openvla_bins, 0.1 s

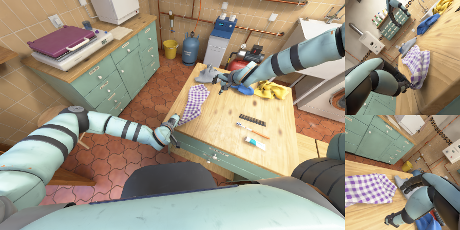R 241 -148 619, -3 46 89, -26 -86 43, 60, tips 13 3 105, 18 75 105, 4 76 105. L 25 37 636, 17 16 97, -38 92 -8, 0, tips 14 -42 102, 16 -46 105, 4 -37 101. Base. Head -6 54. Camera 1422, 1 -53 -85

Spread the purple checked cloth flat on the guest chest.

127 127 132 128 128 127 190 128 128 128 128 128 128 128 128 128 127 130 127 128 128 128 0 128 128 128 128 128 128 128 128 128 128 128 128 128 128
